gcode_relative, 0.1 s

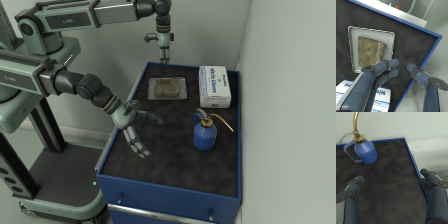R 666 -275 107, 75 -7 -65, -9 -100 1, 125, tips 0 -72 145, 12 69 147, -12 70 147. L 615 170 96, 2 -5 -100, -29 95 -5, 19, tips 0 42 145, 12 5 141, -12 7 141. Camera 821 -793 733, -14 71 -69, 98 19 0

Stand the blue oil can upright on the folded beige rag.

T1 G91 G1 X7.5 Y15.3 Z-4.4 A-0.4 B-3.1 C-1.1 S124.1
T2 G91 G1 X-10.0 Y19.9 Z6.3 A0.4 B0.4 C1.9 S18.9
